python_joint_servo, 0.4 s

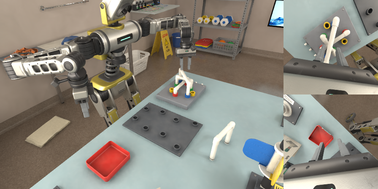R joints 89 99 -76 124 -83 100 -30, 284 -417 232, 0 0 -100, -83 56 0, 44. L joints 85 74 -85 130 87 -81 11, 356 254 175, 13 -11 -98, -70 -71 -1, 34. Torso joints 417. Base. Camera 853 -706 690, -56 62 -55, 76 65 -4
right.servo_j([1.548, 1.734, -1.335, 2.165, -1.449, 1.751, -0.531])
right.gripper.move(0.044)
left.servo_j([1.479, 1.300, -1.477, 2.270, 1.511, -1.420, 0.194])
left.gripper.move(0.034)
torso.move(0.417)
base.move(0.000, 0.000, 0.000)

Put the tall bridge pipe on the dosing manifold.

left.servo_j([1.567, 1.287, -1.387, 2.255, 1.641, -1.541, 0.196])
